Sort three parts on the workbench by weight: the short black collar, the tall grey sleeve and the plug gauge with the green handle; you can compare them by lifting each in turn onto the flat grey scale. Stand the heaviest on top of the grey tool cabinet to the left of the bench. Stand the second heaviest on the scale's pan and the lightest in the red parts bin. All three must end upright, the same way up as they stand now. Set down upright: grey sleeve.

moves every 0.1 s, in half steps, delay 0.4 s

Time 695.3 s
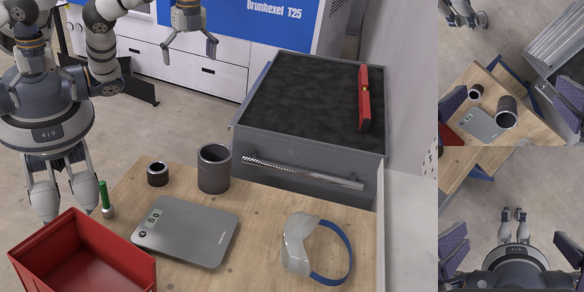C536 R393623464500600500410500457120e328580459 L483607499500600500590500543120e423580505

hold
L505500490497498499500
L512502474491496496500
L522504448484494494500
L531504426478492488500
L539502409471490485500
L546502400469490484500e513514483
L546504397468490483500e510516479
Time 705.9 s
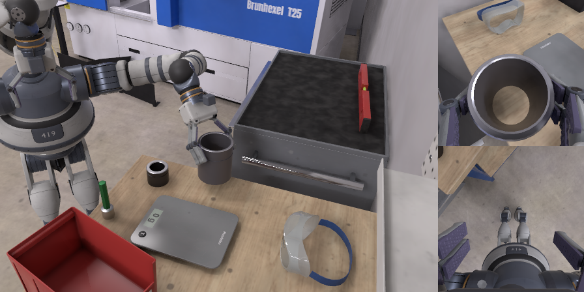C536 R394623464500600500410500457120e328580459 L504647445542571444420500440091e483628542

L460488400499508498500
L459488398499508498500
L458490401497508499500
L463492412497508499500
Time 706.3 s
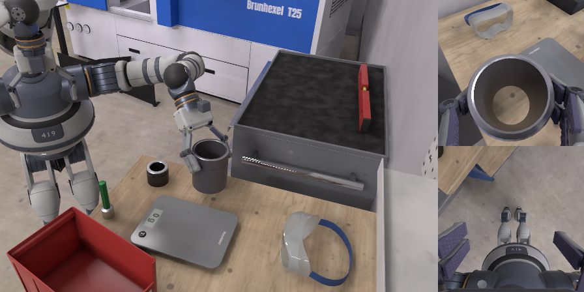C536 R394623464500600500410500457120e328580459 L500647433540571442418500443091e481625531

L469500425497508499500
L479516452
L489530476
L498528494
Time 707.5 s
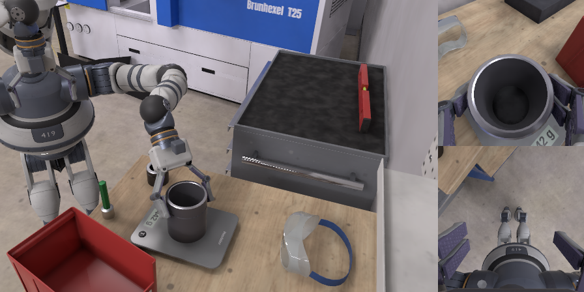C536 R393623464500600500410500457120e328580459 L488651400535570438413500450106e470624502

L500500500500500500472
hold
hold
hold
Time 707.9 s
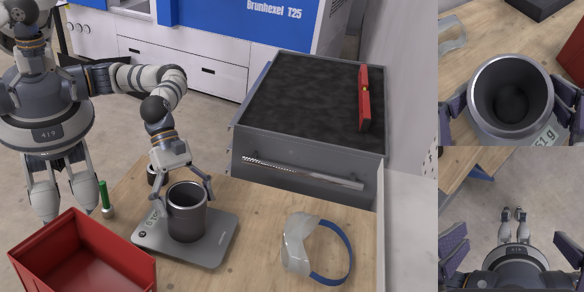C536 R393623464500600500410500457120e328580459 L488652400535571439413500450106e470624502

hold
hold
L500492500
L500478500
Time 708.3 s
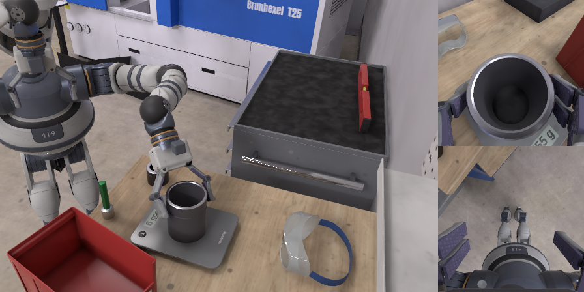C536 R393623464500600500410500457120e328580459 L488652400535571439413500450103e470624502

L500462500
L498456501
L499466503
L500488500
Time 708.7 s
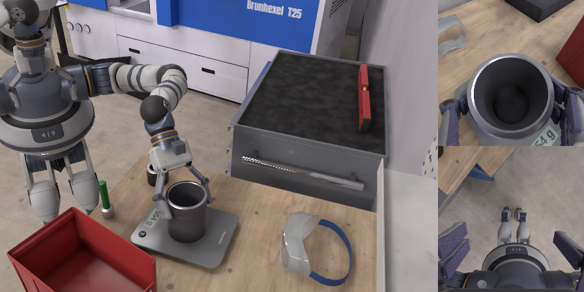C536 R393623464500600500410500457120e328580459 L488652400535571439413500450091e470624502

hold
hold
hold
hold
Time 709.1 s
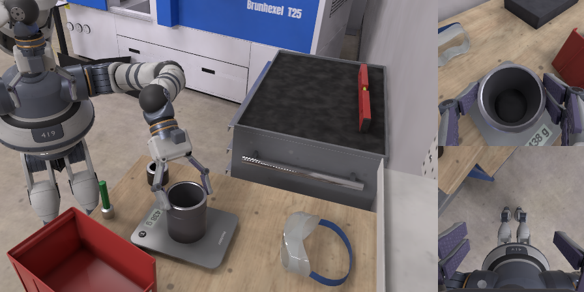C536 R393623464500600500410500457120e328580459 L487644400535571439413500450092e468621501

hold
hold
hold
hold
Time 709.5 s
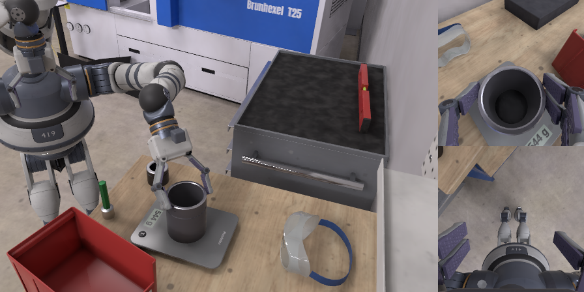C536 R393623464500600500410500457120e328580459 L488644400535571439413500450092e468621501

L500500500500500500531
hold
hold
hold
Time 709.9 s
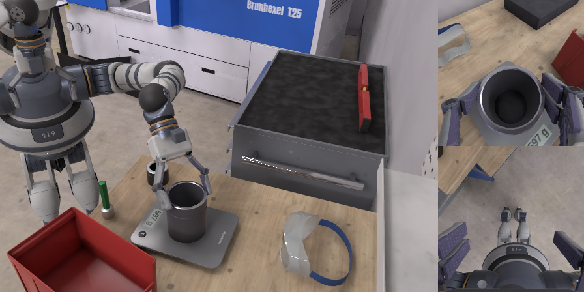C536 R393623464500600500410500457120e328580459 L488644400535571439413500450088e468621501

hold
hold
L500508500
L500522500
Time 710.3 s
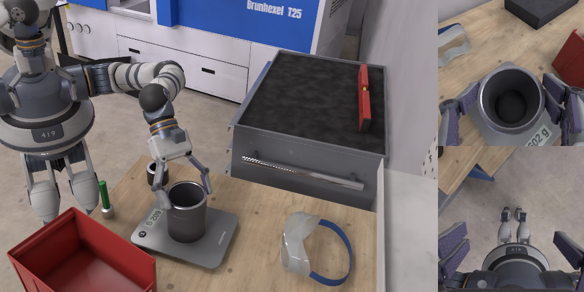C536 R393623464500600500410500457120e328580459 L488644400535571439413500450099e468621501

L500534500
L501536497
L499526498
L500512500
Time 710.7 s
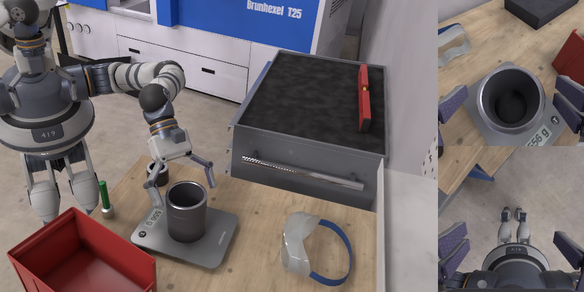C536 R393623464500600500410500457120e328580459 L487645400535571439413500450119e469621501

hold
hold
L500500500500500500460
L500500500500500500460
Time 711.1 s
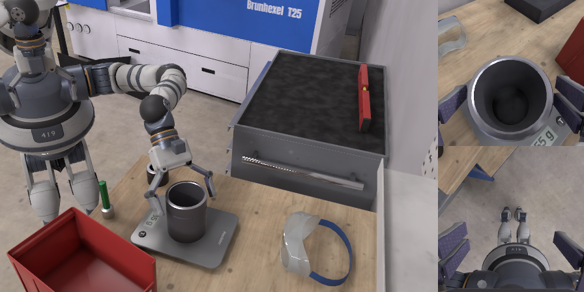C536 R393623464500600500410500457120e328580459 L487651400535571439413500450119e470624501

L500500500500500500460
hold
hold
L500500500500500500462
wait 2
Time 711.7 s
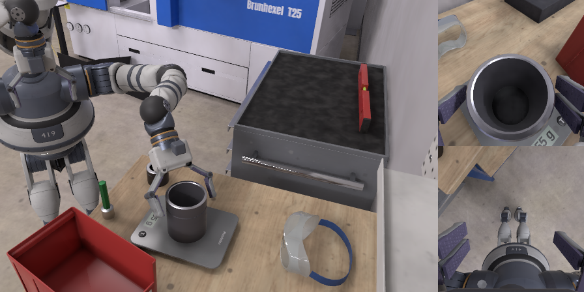C536 R393623464500600500410500457120e328580459 L488652400535571439413500450119e470624502

L500490500
L500474500
L500456500
L498452501
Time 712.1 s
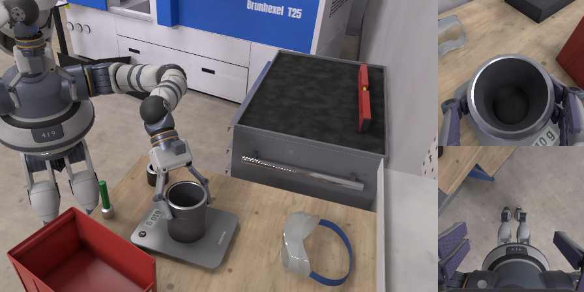C536 R393623464500600500410500457120e328580459 L488652400535571439413500450088e470624502

L497460502
hold
L500492500
L500498500
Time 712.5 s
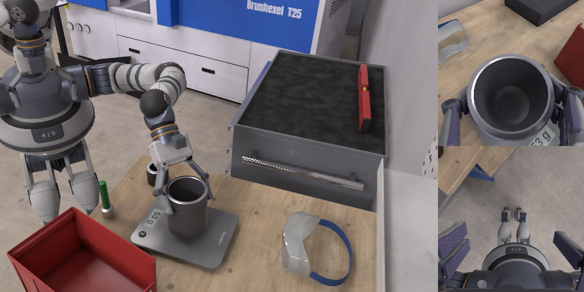C536 R393623464500600500410500457120e328580459 L488646400535571439413500450088e469622501

hold
L504498510
L508500523
L517502546500498500500
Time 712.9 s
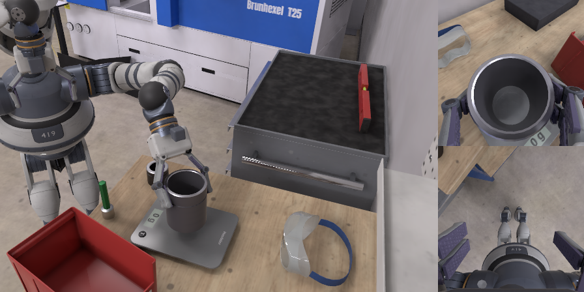C536 R394623464500600500410500457120e328580459 L488643400535571439413500450088e468620501

L524506568500494500500
L532508584500492500500e542516570
L535510596503492501500
L537510600503492501500
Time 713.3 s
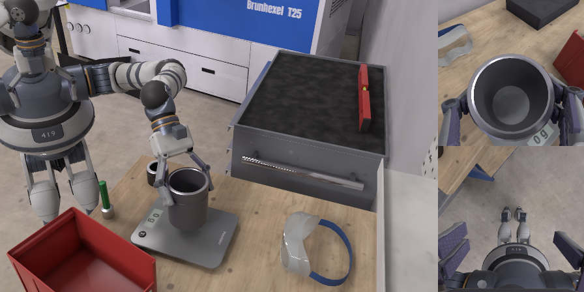C536 R393623463500600500410500457120e327580459 L489643403535571438413500450088e469620503

L536510598501492502500
L538514597501492502500
L535516589503492501500
L527522573503494501500
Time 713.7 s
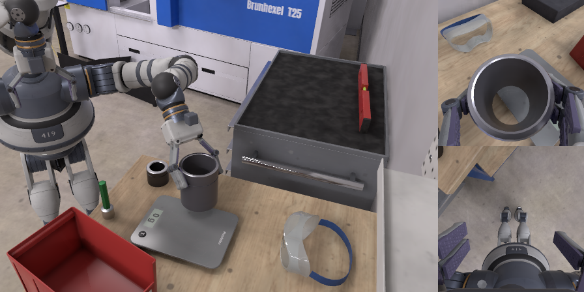C536 R394623463500600500410500457120e327580459 L495645421539570440416500446088e478623518

L517528549501496502500
L510534527
L505532511
L500524504
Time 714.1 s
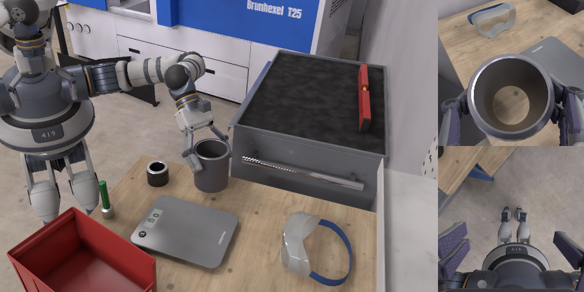C536 R394623464500600500410500457120e327580459 L502649440542570442419500441088e482627536

hold
hold
L498502501500500500525
hold
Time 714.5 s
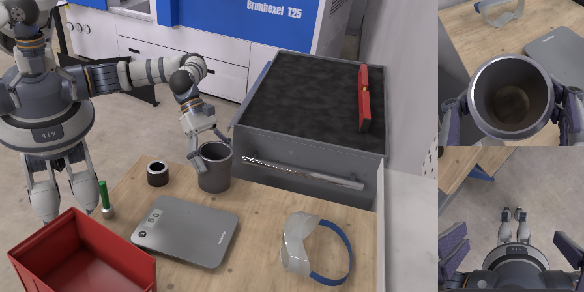C536 R394623464500600500410500457120e328580459 L504656445542571443420500440088e483631543

hold
hold
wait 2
L501496502
L497484507
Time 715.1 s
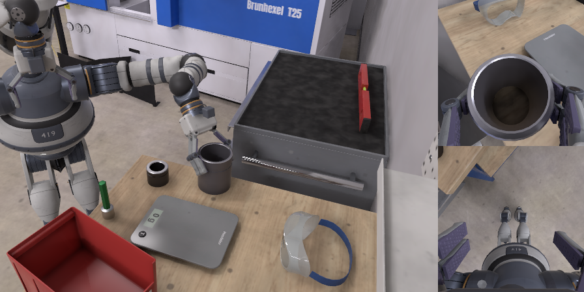C536 R393623464500600500410500457120e328580459 L504656445542570443420500440089e483632544

L490468511
L481448519
L471436521502504499492
L449442509502512499500
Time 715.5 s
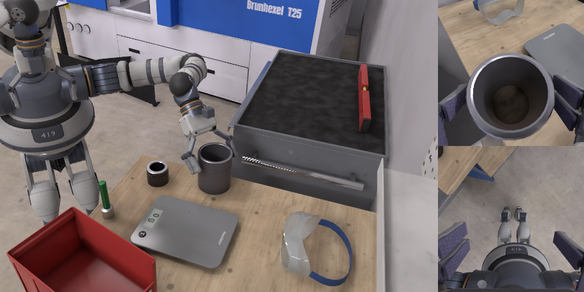C536 R393623464500600500410500457120e328580459 L504657445542571443420500440113e483632544

L428460491501518502482
L414478472501526502500
L404490461500530500488
L401498459500532500500
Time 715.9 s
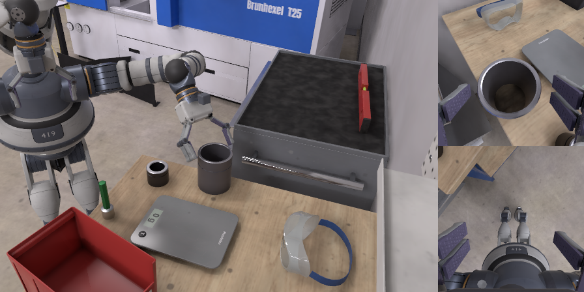C536 R393623464500600500410500457120e328580459 L500647449542570442419500441113e483629545

L399498460501534502489e494486461
L398498458501534502500e493490452
L398498458500534500490
L401498459498534501500
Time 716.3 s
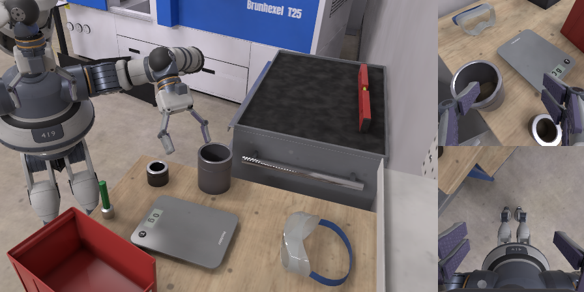C536 R393623464500600500410500457120e328580459 L483641444532570437411500455087e482625541

L401498459499534503491
L406496460501532502500
L414498465500528500497
L433498474498522501500
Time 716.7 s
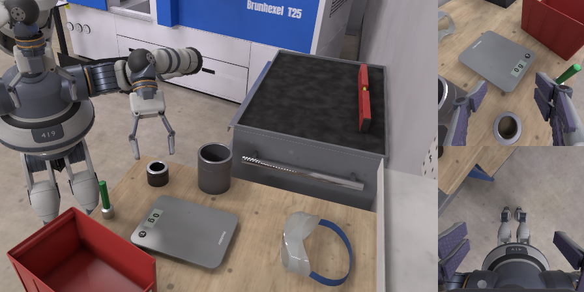C536 R393623464500600500410500457120e328580459 L462640435517571431403501477067e481622532

L456500483498516501500
L477500491
hold
hold
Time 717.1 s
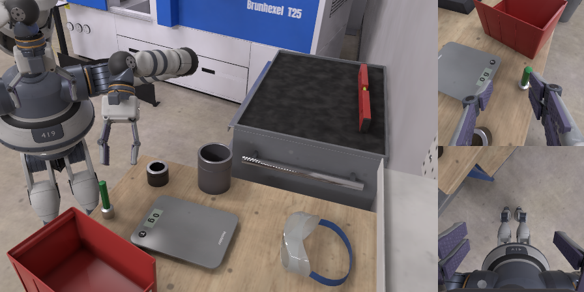C536 R393623464500600500410500457120e328580459 L445640428503571430400500497056e477619522

hold
L500514488
L499530477
L497542466
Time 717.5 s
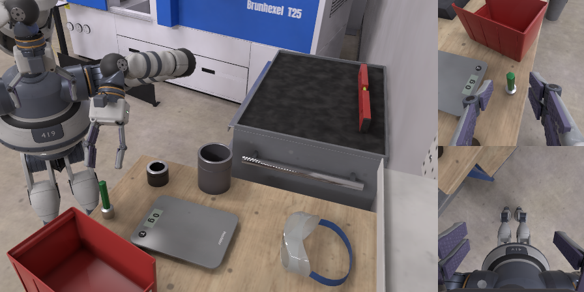C536 R393623464500600500410500457120e328580459 L437640424496571429400500506055e476618518

L498546463
L497542466
L497532473
L499518487
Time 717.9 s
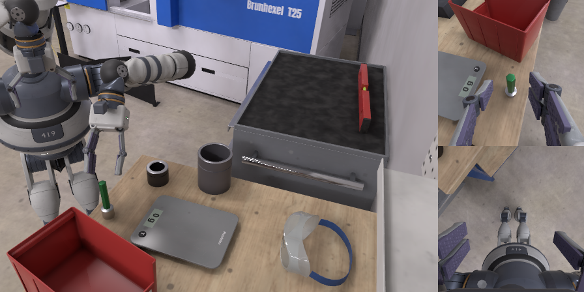C536 R393623464500600500410500457120e328580459 L438644421496571430400500506055e476619517

L500506496
L500500500
L500500500500500500460
L500500500500500500460
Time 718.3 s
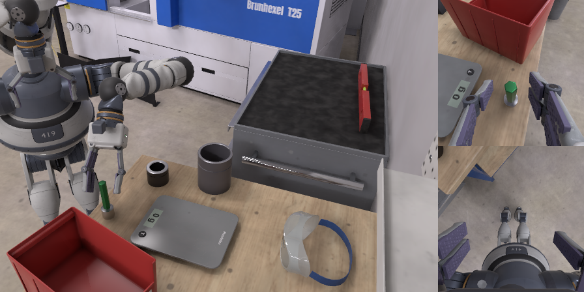C536 R393623464500600500410500457120e328580459 L437652415496571430400500506055e475622512

L500500500500500500460
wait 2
L500500500500500500460
L500500500500500500472
hold
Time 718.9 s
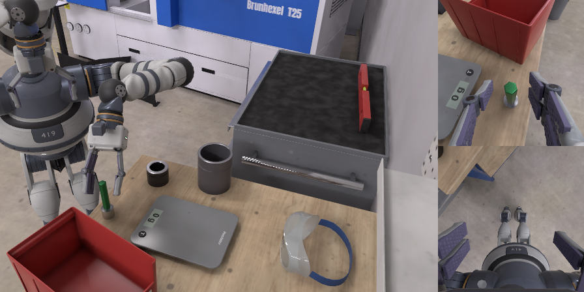C536 R393623464500600500410500457120e328580459 L437652414496571429400500506054e475622511

hold
hold
L500498500
L500482500
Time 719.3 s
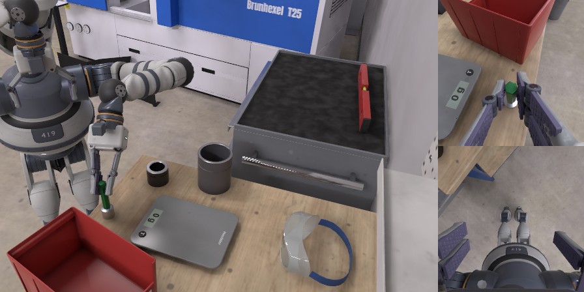C536 R393623464500600500410500457120e328580459 L437652414496571429400500506017e475622511

L500464500
L500456500
L500460500
L500474500
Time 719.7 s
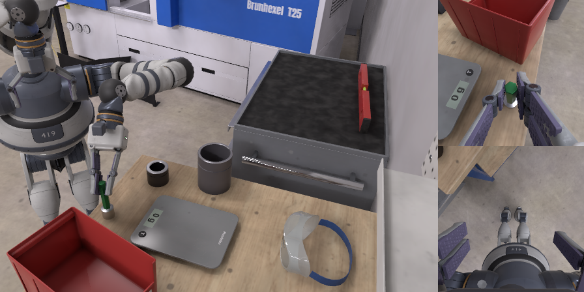C536 R393623464500600500410500457120e328580459 L437652414496571430400500506016e475622511

hold
hold
hold
L517498496500496500500
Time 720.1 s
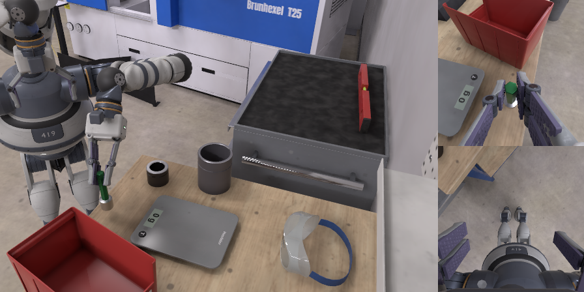C536 R393623464500600500410500457120e328580459 L437643414496571430400500506016e474619511

L536496489500490500500
L560496483500482500500
L578494477500476500500
L593492474500470500500e500504493
L601492472499468498500
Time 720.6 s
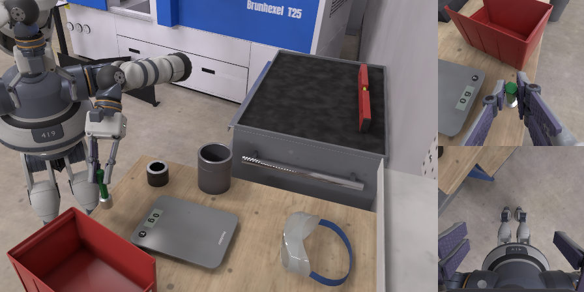C536 R393623464500600500410500457120e328580459 L438643414497571429400500505016e473618511

L602494471499466498500
L604492470499466498500
L602490471497466499500
L599492473498468497500
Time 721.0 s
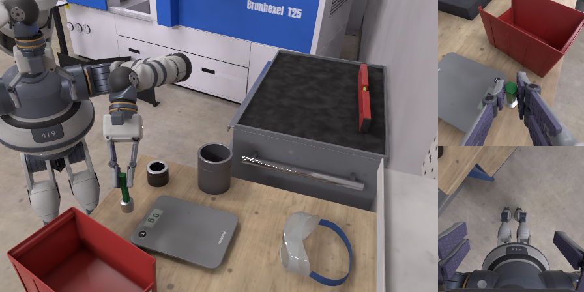C536 R393623464500600500410500457120e327580459 L453642410507571430401499489016e473619511

L588498478498472497500
L571506481499478498500
L544520487499486498500
L519532493499492498500
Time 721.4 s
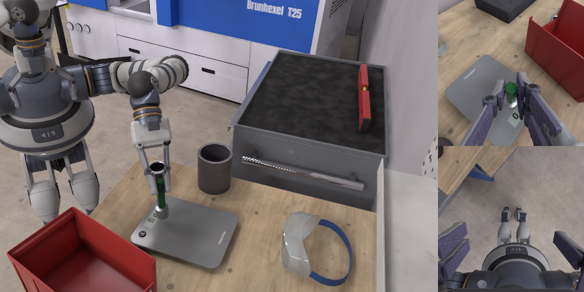C536 R393623464500600500410500457120e328580459 L475641404523571434406499466016e471619506

L506530498
L501522502500500500515
L498512501500500500500
hold
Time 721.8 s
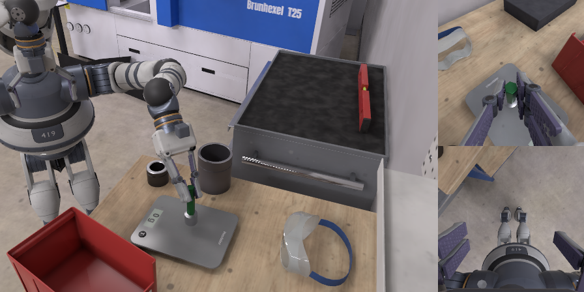C536 R393623464500600500410500457120e328580459 L489642401533571438412500453016e468620501

L500502500
hold
hold
hold
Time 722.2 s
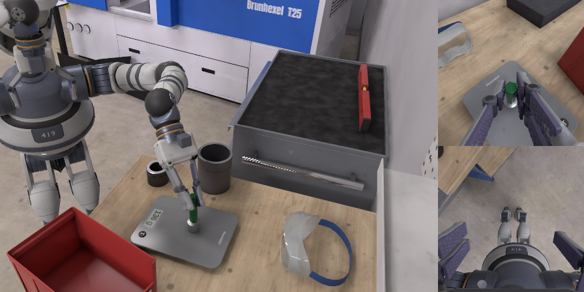C536 R393623464500600500410500457120e328580459 L491647400535571439413500451016e469622502

hold
L500500500500500500468
hold
hold
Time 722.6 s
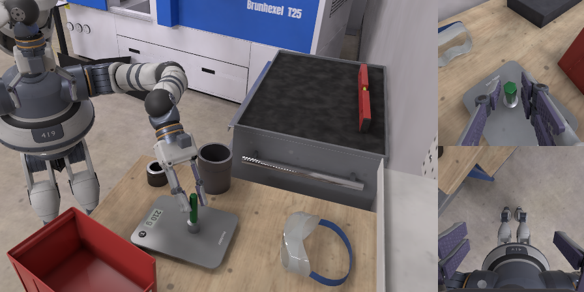C536 R393623464500600500410500457120e328580459 L491648400535571439413500450032e469622502

hold
hold
hold
L500492500
L500476500
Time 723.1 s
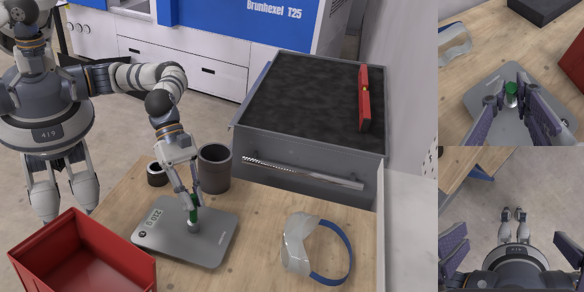C536 R393623464500600500410500457120e328580459 L491648400535571439413500450016e469622502

L499464498
L497462499
L500470500
hold
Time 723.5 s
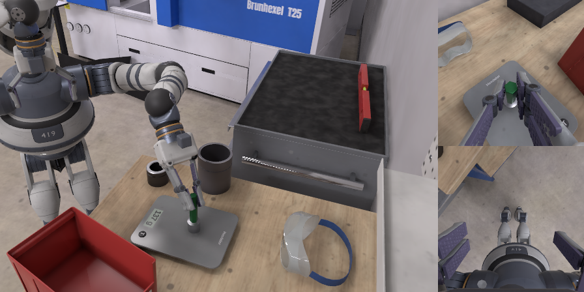C536 R393623464500600500410500457120e328580459 L491647400535571439413500450016e469622502

L500496500
hold
hold
L480500506500506500500
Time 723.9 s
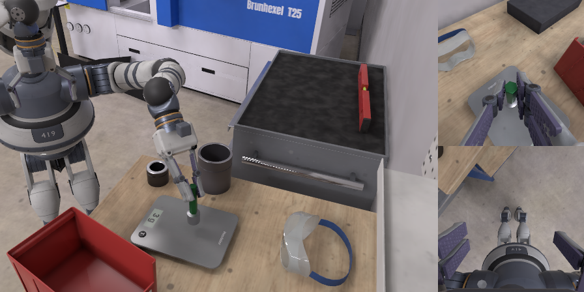C536 R393623464500600500410500457120e328580459 L491640400535571439413500450016e467619500

L460502511500512500500
L433504521500520500500
L412506525501528502500
L396506530501534502500
L390508532501536502500
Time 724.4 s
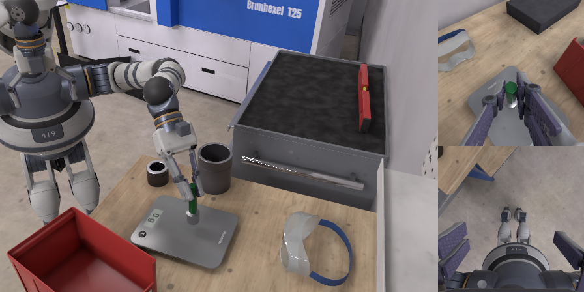C536 R393623463500600500410500457120e328580459 L489640400534571438412500452016e468618501

L388508533501536502500e515508519
L390508532501534502500e509508511
L392510531503534501500
L398512529501534502500
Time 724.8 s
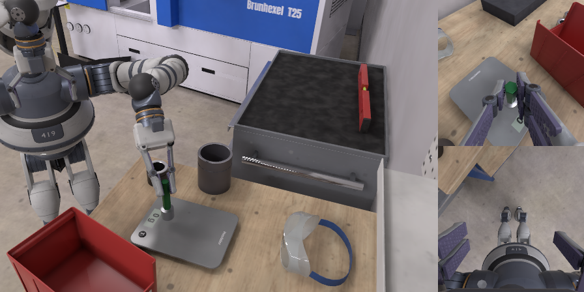C536 R393623464500600500410500457120e328580459 L472641405523570433405500468016e472618508

L422524523501526502500
L451534517501516502500
L475538509501508502500
L489534505
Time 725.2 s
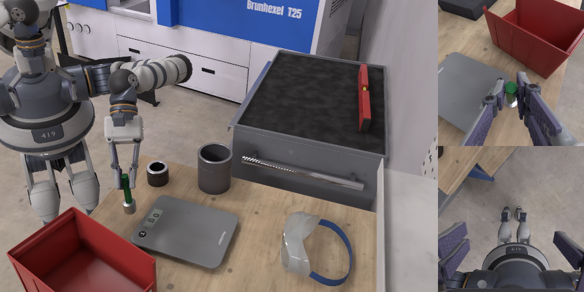C536 R393623464500600500410500457120e328581459 L449643411506570429400501492016e474619511

L497520502500502500500
L500506500
hold
hold
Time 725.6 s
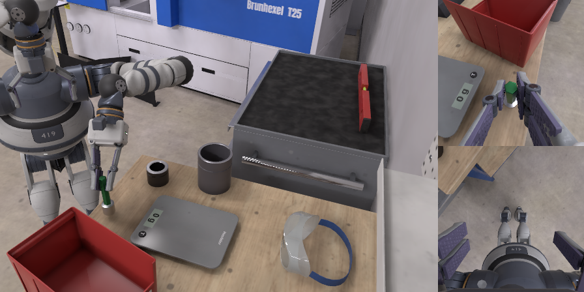C536 R393623464500600500410500457120e328581459 L438649414497570429400500505016e475622511

L500500500500500500523
hold
hold
hold
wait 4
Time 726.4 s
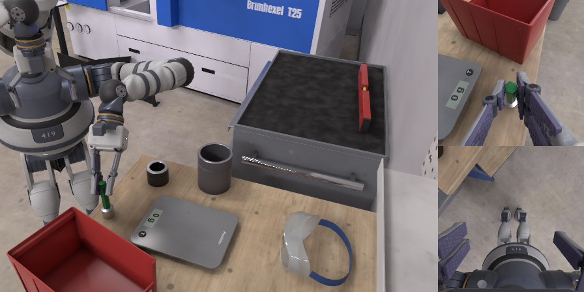C536 R393623464500600500410500457120e328581459 L437652414496570429400500506016e475623512

L500492504
L501480513
L505466530500498500504
L511458547500494500500
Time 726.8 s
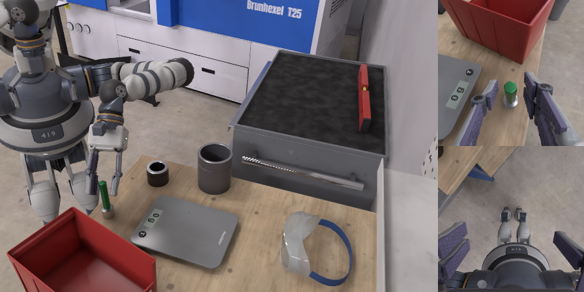C536 R393623464500600500410500457120e328581459 L437652414496570429400500506040e475623512

L522468562502484499516
L538490571502474499500
L546512573503468501515
L549524573501466502500
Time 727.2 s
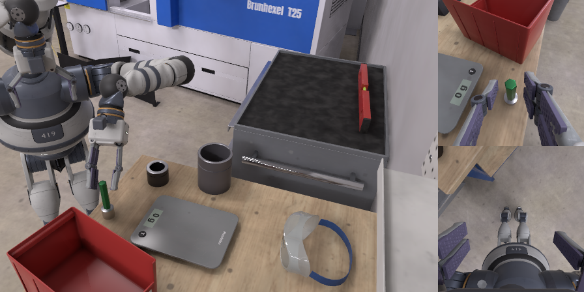C536 R393623464500600500410500457120e328581459 L437648418496570429400500505040e476621514

L550528575502464499514
L550530575502462499500
L548528569503462501512
L545526564503466501500
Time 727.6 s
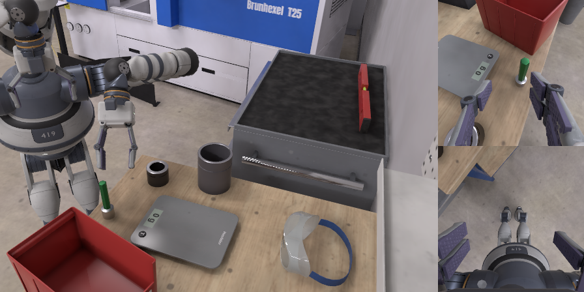C536 R393623464500600500410500457120e328581459 L444645432508570429401500489066e479620525

L537522555503472501505
L527516539503480501500
L517510523503486501500
L508506509
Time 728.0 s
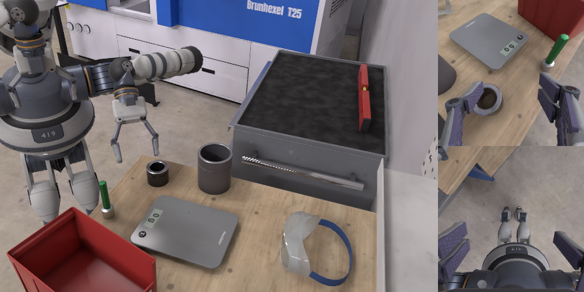C536 R393623464500600500410500457120e328581459 L454651447525570433407500464089e481623537

L502502503502498499500
hold
hold
L503510493
